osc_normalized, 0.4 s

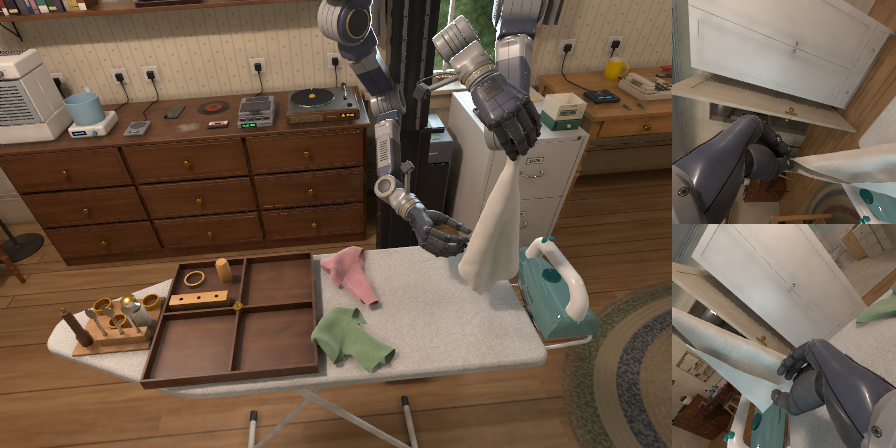R 455 15 1028, 45 89 -9, 89 -46 -1, 22, tips 15 28 125, 21 65 125, 4 66 125, -12 66 122, -27 68 109. L 500 57 1269, 26 53 -81, -97 14 -22, 0, tips 14 -41 125, 23 -50 125, 4 -49 127, -13 -47 122, -28 -49 109. Base. Camera 1123 -302 1649, -77 3 -64, 8 100 -5

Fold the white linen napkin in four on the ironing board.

[0.052, 0.115, -0.010, 0.000, 0.000, 0.000, 0.55, 0.000, 0.000, 0.000, 0.000, 0.000, 0.000, 0.000, 0.000, 0.000, 0.000, 0.000, 0.000, 0.000, 0.000, 0.000, 0.000, 0.000, 0.000, 0.000, 0.000, 0.000, 1.00, 0.000, 0.000, 0.000, 0.000, 0.000, 0.000, 0.000, 0.000, 0.000, 0.000, 0.000, 0.000, 0.000, 0.000, 0.000, 0.000, 0.000, 0.000]
